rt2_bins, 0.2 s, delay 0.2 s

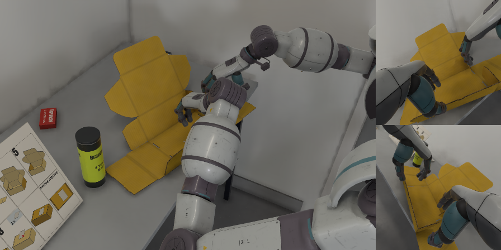R 612 -367 945, 0 0 -100, 89 45 0, 84, tips 22 5 153, 30 106 154, 6 111 154. L 630 -182 944, 6 -11 -99, -98 20 -8, 48, tips 21 -20 153, 29 -89 154, 5 -89 154. Base. Camera 204 752 1810, 33 -69 -65, -88 -47 4

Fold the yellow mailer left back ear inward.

0 138 138 125 128 128 126 105 128 130 128 128 126 128 128 126 128 145 146 127 104 131 138 153 128 127 128 128 128 128 128 128 128 128 128 128
